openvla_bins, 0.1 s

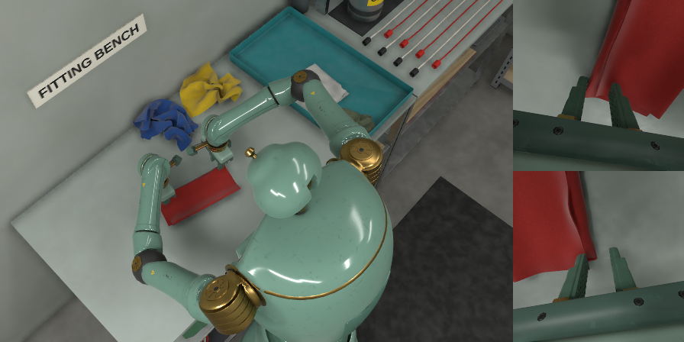R -130 -30 1787, -6 45 89, -61 -72 33, 30. L -298 82 1723, -3 43 90, 61 72 -32, 30. Base. Camera 2330, 1 -49 -87

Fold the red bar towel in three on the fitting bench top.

129 125 122 127 129 128 80 128 125 123 127 128 128 81 128 128 128
